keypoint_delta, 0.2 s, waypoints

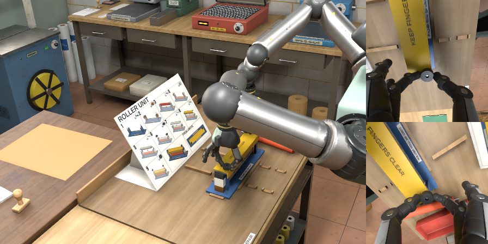R 199 841 1427, 0 100 0, -54 0 84, 23, tips 0 -21 145, 23 78 145, 0 19 146, -23 78 145. L 102 840 1190, 0 100 1, 73 0 -68, 22, tips 0 21 145, 23 -78 145, 0 -19 146, -23 -78 144. Base. Camera 1825, -3 49 87, 100 5 0

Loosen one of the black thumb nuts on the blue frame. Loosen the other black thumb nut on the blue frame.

R499501500498500494504500507t500500500i500501500m500500500r500501500 L500500501499500492501500506t500500500i500500500m500499500r500500500 B500500500
